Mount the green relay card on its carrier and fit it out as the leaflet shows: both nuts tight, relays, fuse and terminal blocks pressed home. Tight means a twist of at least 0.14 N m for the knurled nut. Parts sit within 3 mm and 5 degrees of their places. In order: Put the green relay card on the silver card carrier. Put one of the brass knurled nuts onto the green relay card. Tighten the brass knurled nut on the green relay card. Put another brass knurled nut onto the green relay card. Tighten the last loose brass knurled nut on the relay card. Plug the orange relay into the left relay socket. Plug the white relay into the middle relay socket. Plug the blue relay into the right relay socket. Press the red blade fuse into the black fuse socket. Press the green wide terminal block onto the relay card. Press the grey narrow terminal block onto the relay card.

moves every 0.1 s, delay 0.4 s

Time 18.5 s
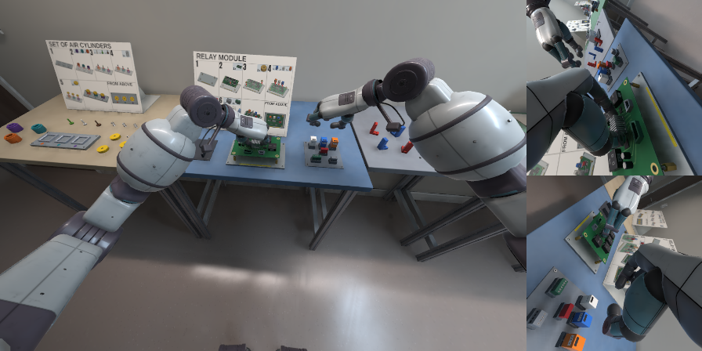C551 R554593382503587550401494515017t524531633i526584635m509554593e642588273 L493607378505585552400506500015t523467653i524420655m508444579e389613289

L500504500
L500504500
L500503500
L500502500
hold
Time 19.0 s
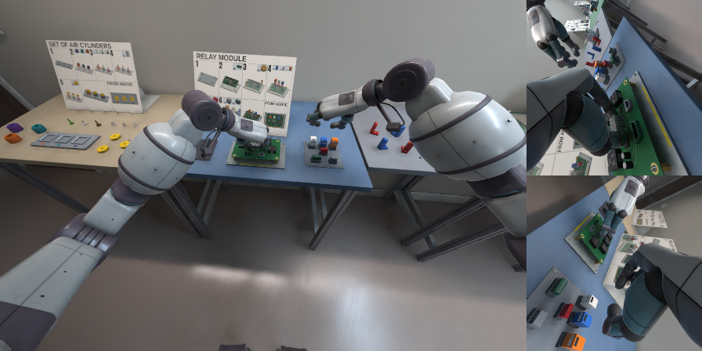C551 R554593382503587550401494515017t524531633i526584635m509554593e642588273 L493610378505585552400506500015t523467653i524420655m508444579e389614288

hold
Lt503480495i502520494
Lt501500500i500501500
Lt500501500i500499500
hold
Lt501500500i500500499
Li500499500
Lt501504500i500495500m500500501
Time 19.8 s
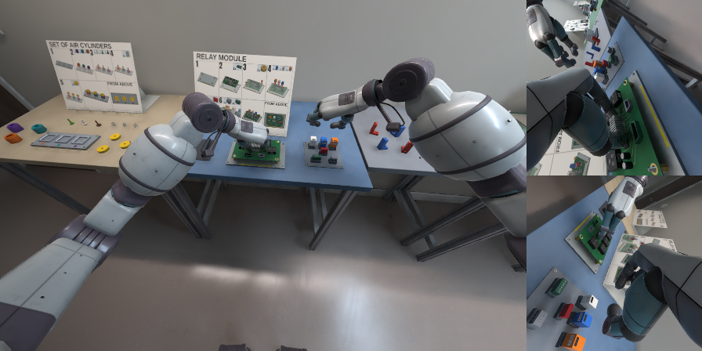C551 R554593382503587550401494515017t524531633i526584635m509554593e642588273 L493610378505585552400506500018t522470653i524418655m508444579e389614288

L500501500t500508500i499491500m500501506
Lt500512500i498489500m500502509
Lt500511500m500502509
Lt500509500m500500507
Lt499504500i499499500m500499505
Lt499502500
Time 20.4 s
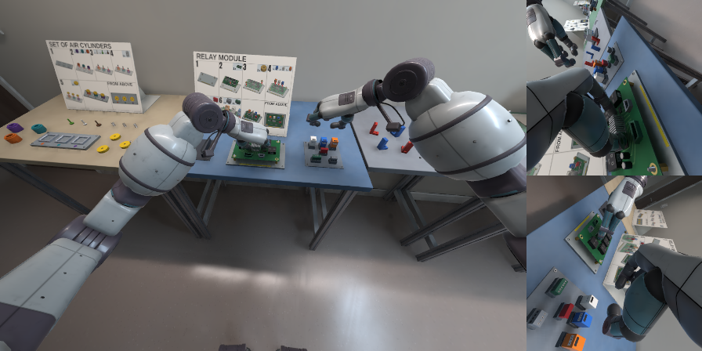C551 R554593382503587550401494515017t524531633i526584635m509554593e642588273 L493610378505585552400506500028t522476653i523409655m508446584e389614288

Lm500500502
Lt499501501
hold
Lt499500501
L499500500t499500500
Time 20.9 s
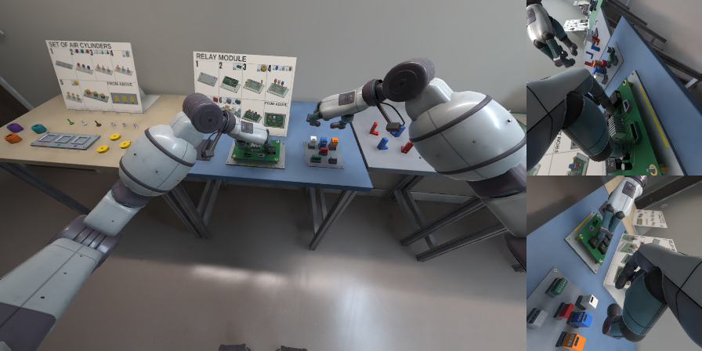C551 R554593382503587550401494515017t524531633i526584635m509554593e642588273 L493611378505585552400506500034t522480654i522406655m508446593e389614288

L499496498
L499490494t499500500
L499483490t500499500e500497502
L499481488
L500483490
L499488492
L499493496
hold
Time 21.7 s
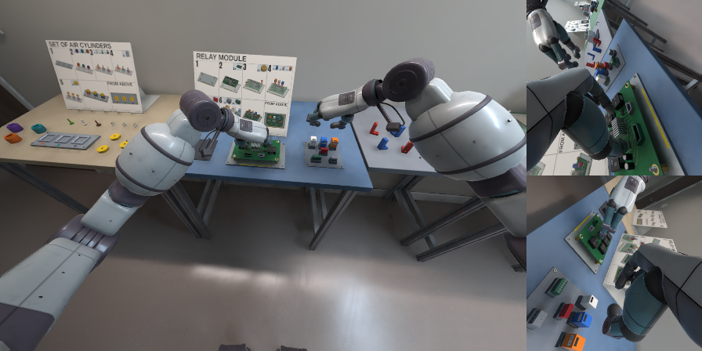C551 R554593382503587550401494515017t524531633i526584635m509554593e642588273 L493606375505585552400506500033t521480654i522406655m508446593e388613288

hold
hold
Li500498500
Lt500508501i499490501
Lt500520501i500480501
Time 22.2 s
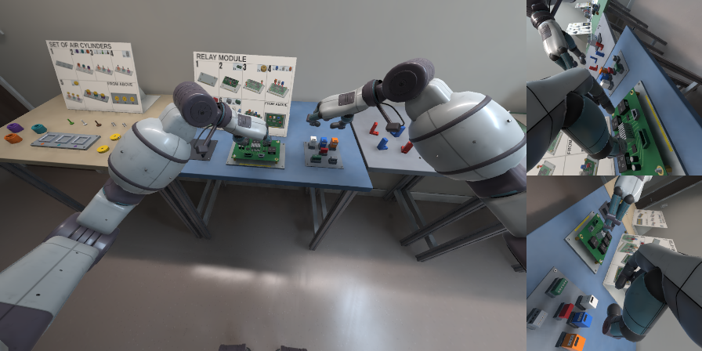C551 R554593382503587550401494515017t524531633i526584635m509554593e642589273 L492602372505585552400506500033t521479654i522406655m508446593e387612289

Lt500528500i500470499
Lt501527497i501477497
Li501485497
Lt500508498
hold
hold
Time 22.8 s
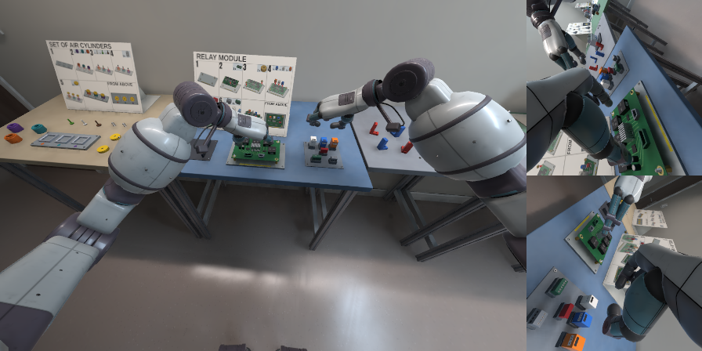C551 R554593382503587550401494515017t524531633i526584635m509554593e642589273 L492602372505585552400506500078t522509653i522374654m508446593e387612289

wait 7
L494500504499497499500t500494502i499507502
L486499508498493498500t500491502i499511502
L477499513497489497500t500488501i499513501
L471500516496486497500t500488500i500512500
L466500520496484496500t500490500i500510500
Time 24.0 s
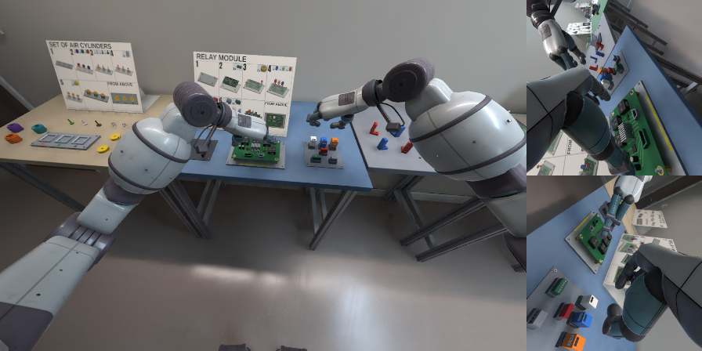C551 R554593382503587550401494515017t524531633i526584635m509554593e642589273 L491602373505586552400507497081t521511653i522374654m508446593e387612288

L464500521496482495500t500491500i500510500
L462500522495482495500t500490500i500511495
L463500522495482495500t500491497i501511489
L463500522496482496500t501490491i503510485
L464501522496481496500t502490486i503509486
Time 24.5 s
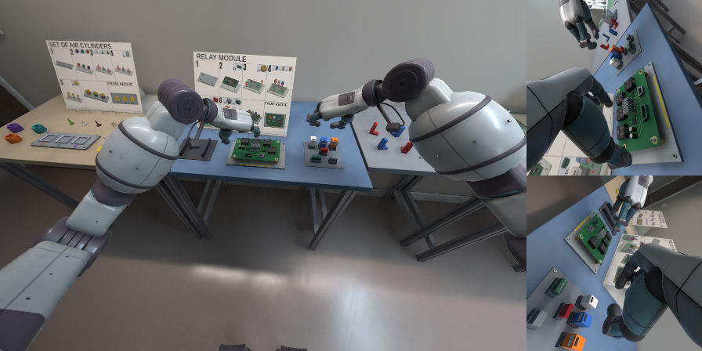C551 R554593382502587550401494515017t524531633i526584635m509554593e642589273 L477601381499589546404513474057t521496654i521391655m508446593e382612284

L463500523496481496500t502490483i502509491
L463500523495482495500t501493488i501509496e501501500
L463500524495482496500t500493493i500502499
L464501524496482496500t500497498i500503500
L464500524496481496500t500498499i500502500
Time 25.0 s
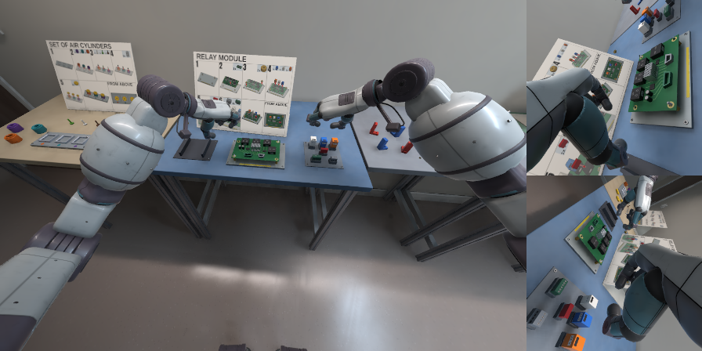C551 R554593382503587550401494515017t524531633i526584635m509554593e642589273 L458602392494593537419517444031t524479640i524409636m508446593e379611282

L465501524496482496500
L465500525496482496500t500497500
L465501526496482496500t500498500
L466501526495481496500t501497499i501504498m500500499
L466501527495482496500t500499500i500500499m500500501
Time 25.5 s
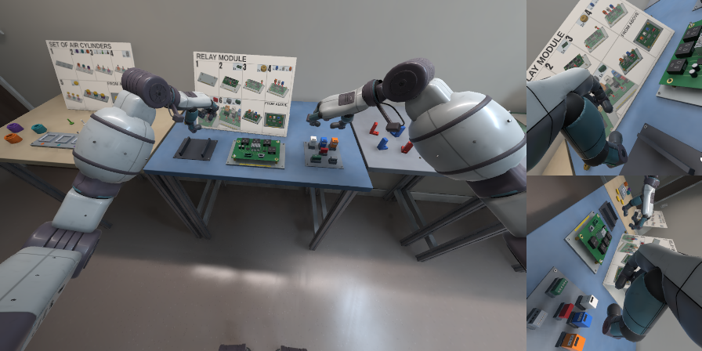C551 R554593382503587550401494515017t524531633i526584635m509554593e642589273 L437602405492596525445517418022t524473633i525415636m508446593e380610284

L466500528496482496500i500500499
L466501528496482496500t500498500i500498501m500500501
L468502528496482496500t500498500i500499501
L469503529496482496500
L471507528496483496500
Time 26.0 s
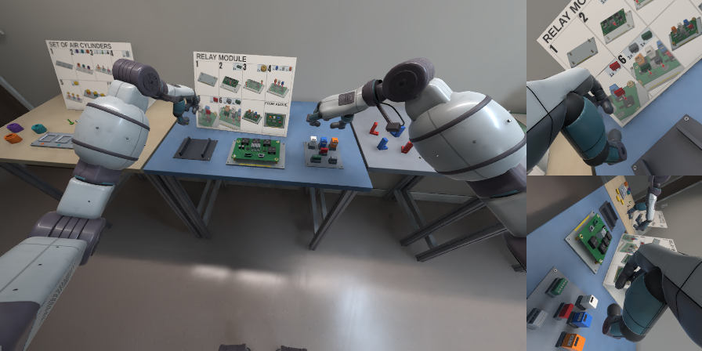C551 R554593382503587550401494515017t524531633i526584635m509554593e642588273 L419603418494599514475512404019t524470633i526416634m508446593e383607290

L474510526497485497500
L484515518498490498500
L493516509499495500500
L499511502
L500504500501499501500
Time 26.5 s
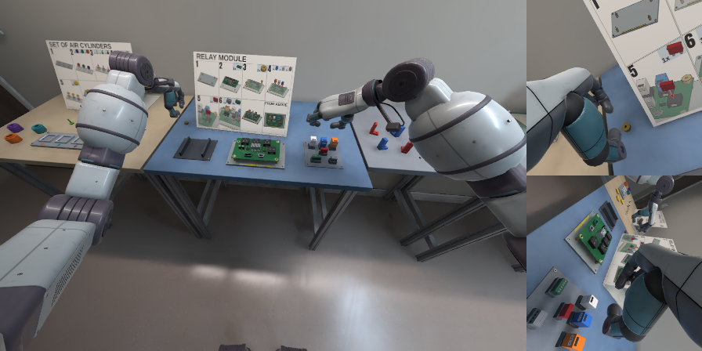C551 R554593382503587550401494515017t524531633i526584635m509554593e642588273 L405605430500600506502506400018t524469633i526415635m508446593e388601299

hold
hold
hold
L504508501
L507516501
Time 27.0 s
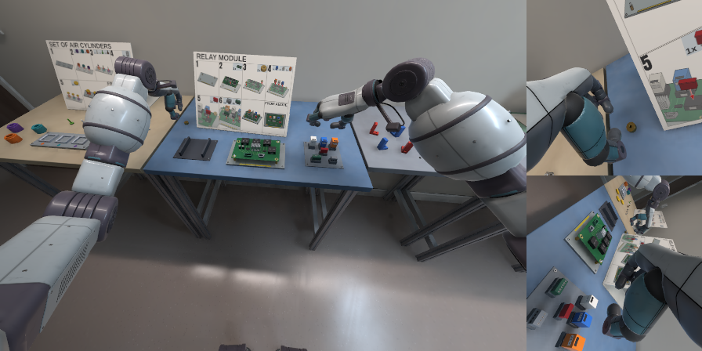C551 R554593382503587550401494515017t524531633i526584635m509554593e642589273 L404610432500600505507505400018t524469633i526415635m508446593e390601300

L508526501
L507529501
L505525501
L503518500
L500512500
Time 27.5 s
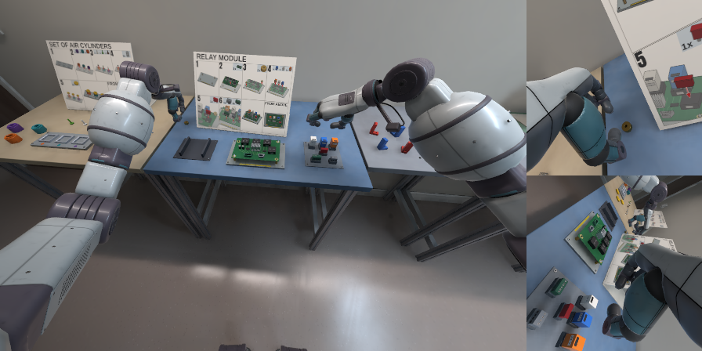C551 R554593382503587550401494515017t524531633i526584635m509554593e642589273 L406615433499600505507505400018t524469633i526415635m508446593e391604299

L500511500
hold
hold
hold
L500502500t500499501i500502500
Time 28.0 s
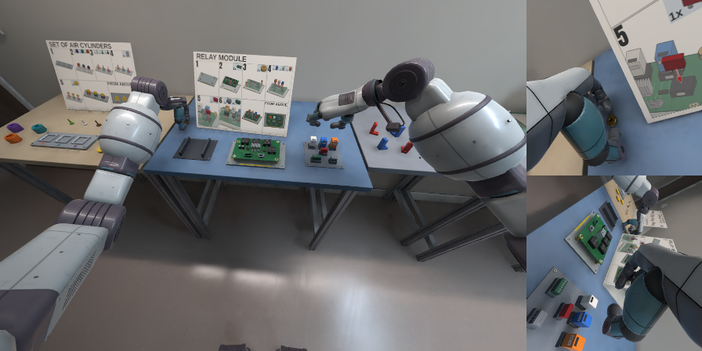C551 R554593382503587550401494515017t524531633i526584635m509554593e642589273 L407624433499600505507505400017t524468633i526415635m508446593e393607297

L501500499t500496501i500505500
hold
L500500500t501496500i501505500
Li500505500
Lt500498500i500505500
Lt500498500i501505500
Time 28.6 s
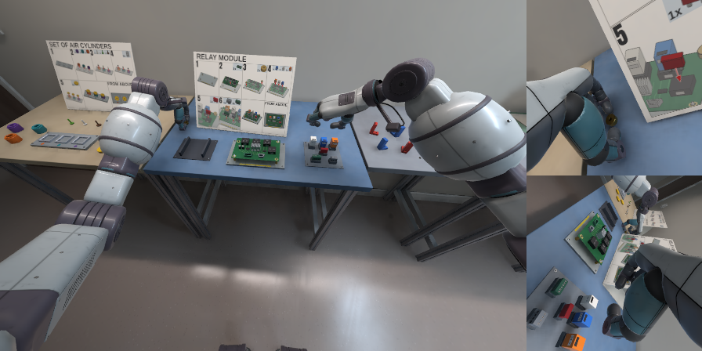C551 R554593382503587550401494515017t524531633i526584635m509554593e642589273 L407624433499600505507505400012t524465633i526420635m508446593e393607297

Lt500497500i501505500
Lt500502500i500501500
Lt500500499i500502499m500500498
Lt500497498i500503498m500501496
L500497500t501495498i501504498
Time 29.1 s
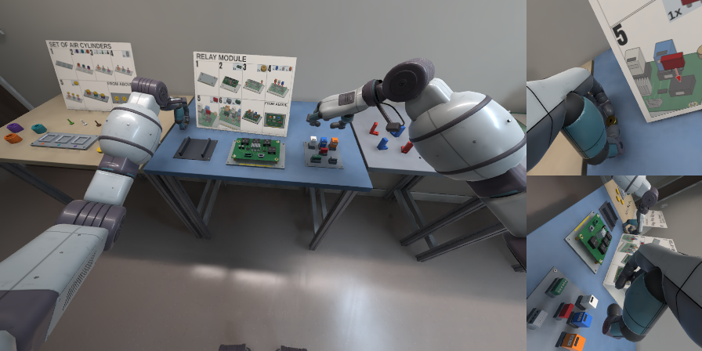C551 R554593382503587550401494515017t524531633i526584635m509554593e642589273 L407624433499600505507505400006t524462634i527426636m508446593e393607297

L500491500m500500496
L500482500t501494499i501505498m500500496
L500474500m500500496
L504467496m500500496
L509463489500499500500i501506498m500500496
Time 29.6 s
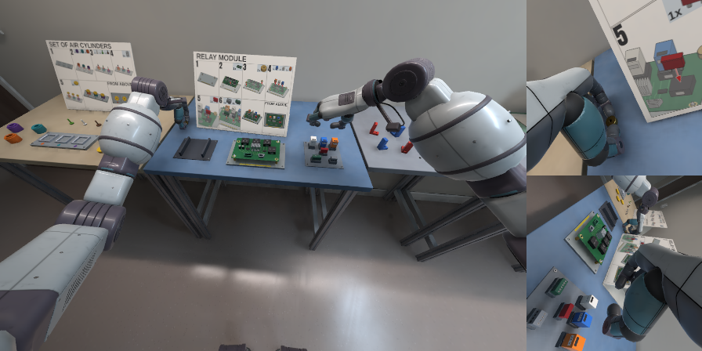C551 R554593382503587550401494515017t524531633i526584635m509554593e642588273 L407622433499600505507505400006t525462632i527426635m509446589e392607297

L518469479500497500500t500495498m500500496
L527482468500495500500
L535496460499494500500m500499497
L537502458499494500500
L538501459499494500500
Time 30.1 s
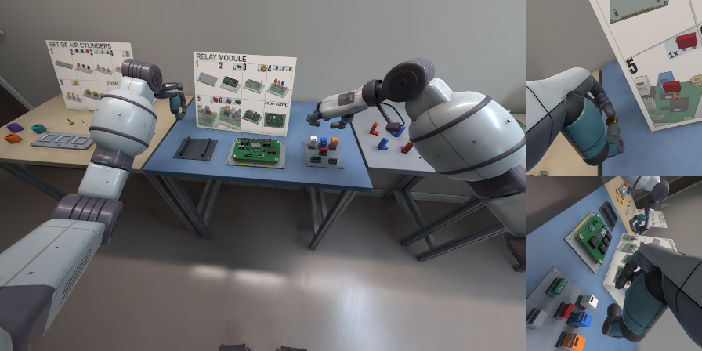C551 R554593382503587550401494515017t524531633i526584635m509554593e642588273 L412606427499600506510506401005t524462633i527427635m509446582e391604299

L539501460499494500500m500499498
L540501461498494500500e510514492
L541501461498494500500
L541501462498494500500
L542501462499494500500
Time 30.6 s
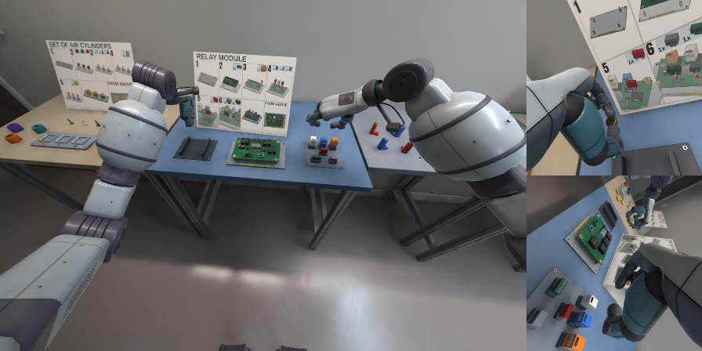C551 R554593382502587550401494515017t524531633i526584635m509554593e642588273 L429606408499600507520507402005t524462633i527427635m509445580e393615291

L542501463499494500500
L542501463499494500500
L542500464499494500500
L542501464498494501500e521506505
L539504468498495501500e493486512
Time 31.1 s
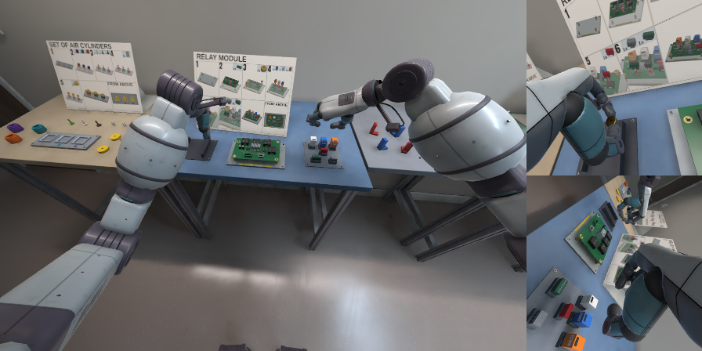C551 R554593382503587550401494515017t524531633i526584635m509554593e642589273 L449606389498600506530506405006t524462633i527427635m509445578e401622287

L531510475499495500500e466467518
L518515483e464468514
L509517491498498499500e482486504
L504512496
L502506499
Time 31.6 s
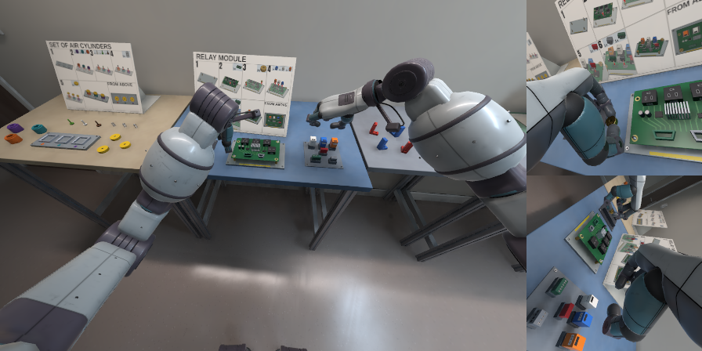C551 R554593382503587550401494515017t524531633i526584635m509554593e642588273 L469609371497600506540507409006t524462633i527427635m509445578e401619291

hold
hold
hold
L501502502
L502504503
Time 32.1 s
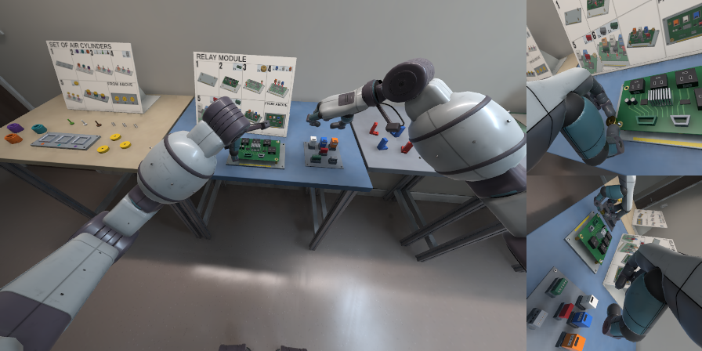C551 R554593382503587550401494515017t524531633i526584635m509554593e642589273 L471613370498600505541505409006t524462633i527427635m509445578e397616291

L502504503t502494498
L501503501
L500503500
L500504500
L500504500
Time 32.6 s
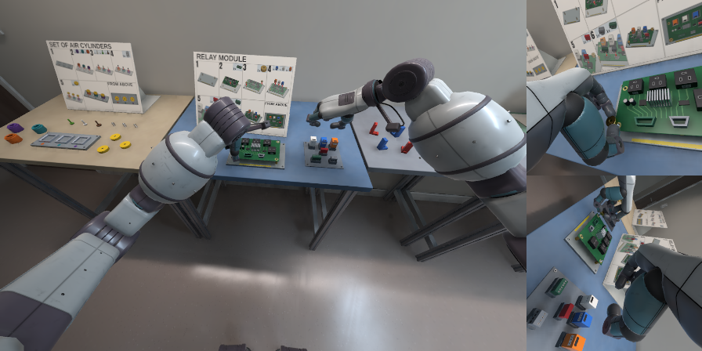C551 R554593382503587550401494515017t524531633i526584635m509554593e642589273 L472614371498600504541505409006t524462633i527427635m509445578e398617291

L500504500
L500504500
hold
L500501500
hold
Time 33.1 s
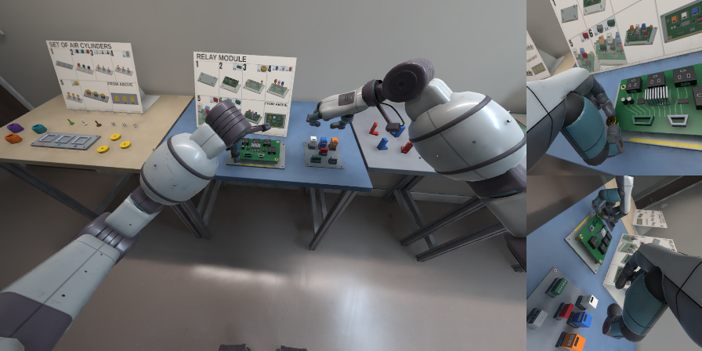C551 R554593382503587550401494515017t524531633i526584635m509554593e642589273 L472616371498600505541505409006t525462633i527427635m509445578e397617290

hold
L500501500t500497499i500503499
Lt500500501i500501500
Lt500501500i500499500
Lt500501500
Li500499500
Lt500501500i500499500
Lt500506501i499495500m500500501
Li499492499m500501507
Lt500503500i499494500m500502509
Lt500498499i500498500m500501511
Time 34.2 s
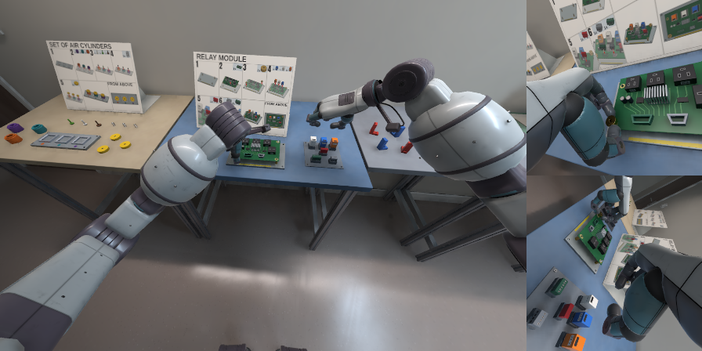C551 R554593382503587550401494515017t524531633i526584635m509554593e642589273 L472617371498600505541505409008t525463633i527425636m509445578e397618290

L500500499t500496499
L501499497m500499505
L500499492
L497500484m500500502
L499500486
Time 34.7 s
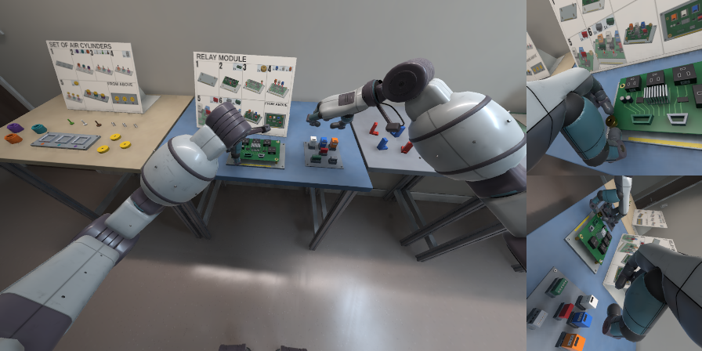C551 R554593382503587550401494515017t524531633i526584635m509554593e642589273 L472617370498600505541505409013t525466633i526419635m509446590e397618290

L506500497i500502499
L515500504i500505498
L522500501e512496512
L516500505i501508497e504492512
L499500518i501510497e495489509
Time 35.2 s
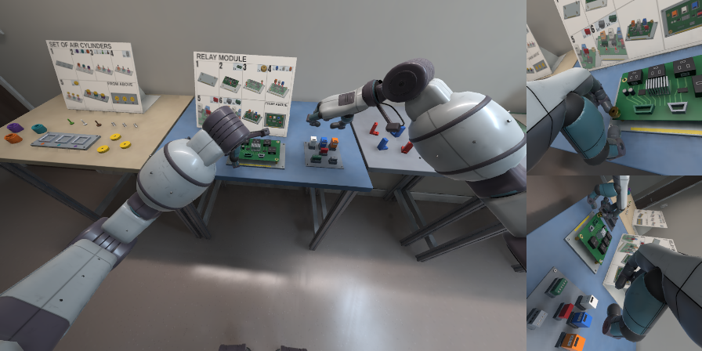C551 R554593382503587550401494515017t524531633i526584635m509554593e642589273 L472616367498600505541505409014t525465633i525414637m509446593e397619288

L484499521i501507498
L480499508i500500501
L481500497i499497501
L479501498t498498500
L485500495t497497499
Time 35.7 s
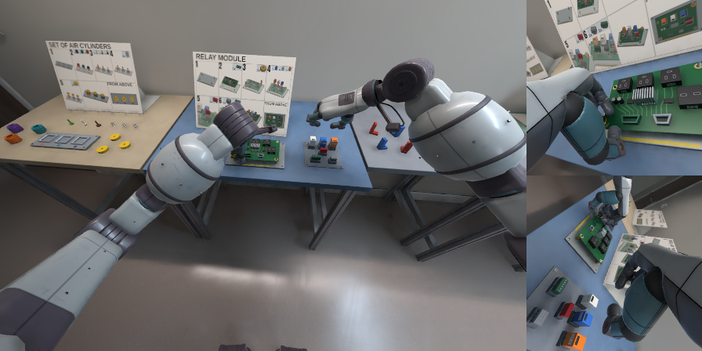C551 R554593382503587550401494515017t524531633i526584635m509554593e642589273 L473616373498600504541505409011t525466633i526422634m509446593e398615293

L501500482i500499500
L516501480
L520500493
L519500503t500501500e514499511
L522501501i501504499
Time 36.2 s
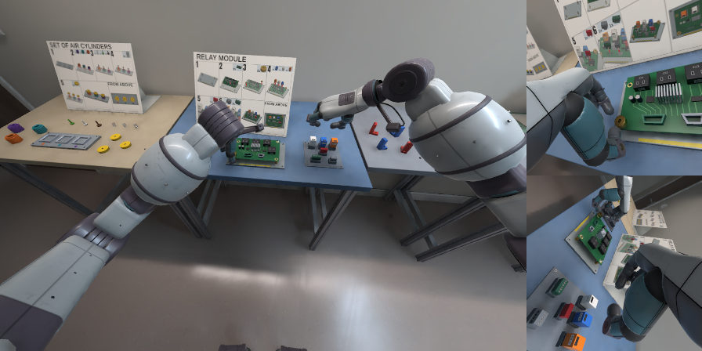C551 R554593382503587550401494515017t524531633i526584635m509554593e642588273 L469616367498600505540505409012t524464633i526419635m509446593e393616288

L515501505i501507498
L499500518i501509498
L484499521i501506498
L480499508i500501500
L481500497i500498500
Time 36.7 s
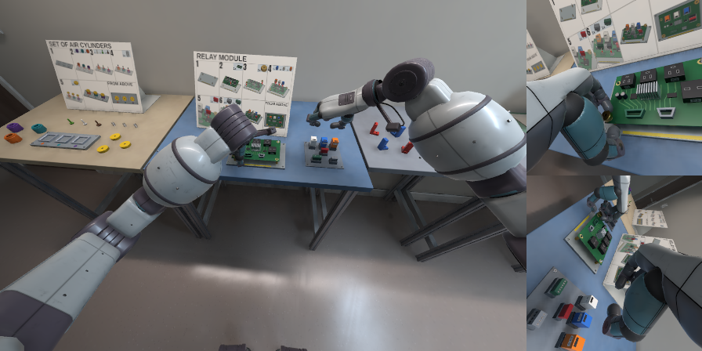C551 R554593382503587550401494515017t524531633i526584635m509554593e642588272 L477617368498600504541505409014t524465633i526416636m509446593e400617292

L479500499t499498500e481496490
L486500495t499497499e485497492
L501500482t499496498
L516502479
L520500493t500499500
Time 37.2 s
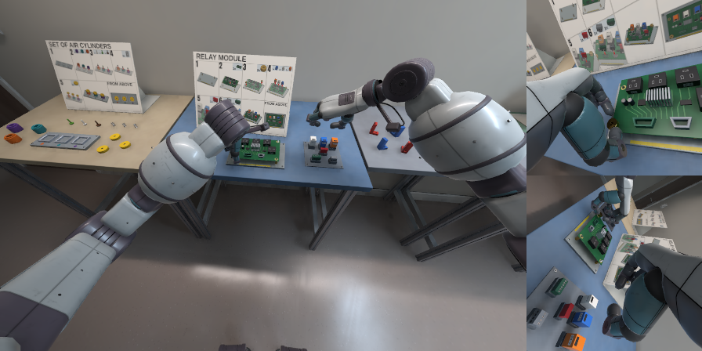C551 R554593382502587550401494515017t524531633i526584635m509554593e641589273 L467616372498600505541505409014t524467635i526419635m509446593e393616290

L519499503
L522500501t500501500
L515501505t500501500i501507499
L499500518i501509498e500494507
L484499521
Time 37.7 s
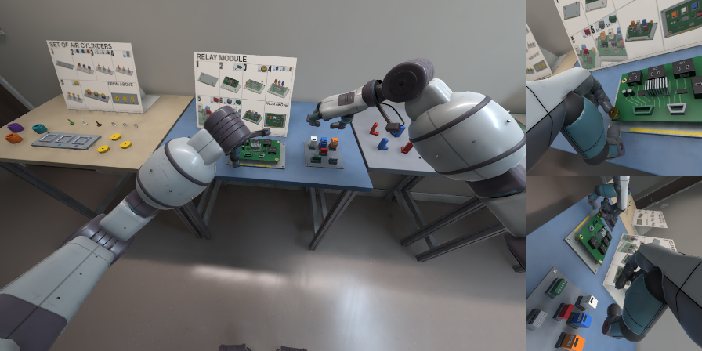C551 R554593382503587550401494515017t524531633i526584635m509554593e642589273 L473616367498600505541505409014t524464633i525413636m509446593e397617290

L480499508i500500499
L481500497i500498500
L480500499
L486500495t498496499i500499501
L501501482t498496498
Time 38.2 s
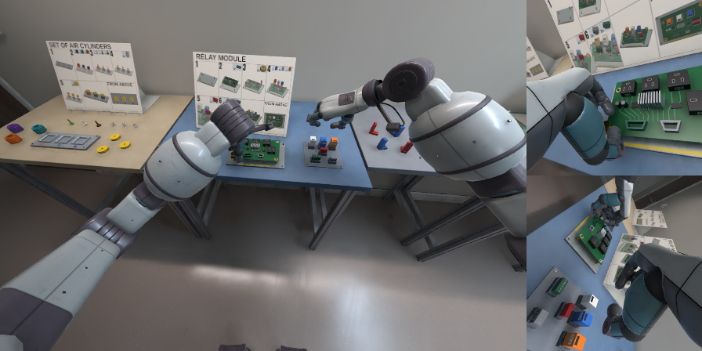C551 R554593382503587550401494515017t524531633i526584635m509554593e642588273 L472616373498600504541505409013t526467634i526421635m509446593e397615292

L515501479
L520500492t500500499e512501507
L519499503t501501500
L522500501
L515501505i501507498
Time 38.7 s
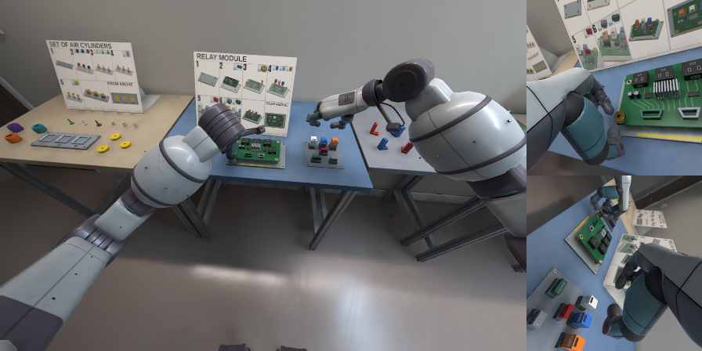C551 R554593382503587550401494515017t524531633i526584635m509554593e642589273 L470616366498600505541505409011t524464633i526419635m509446593e394617288

L499500519i501509497
L484499521i501506497
L480500508i500500499
L481501497i500498501
L479500499t498498500
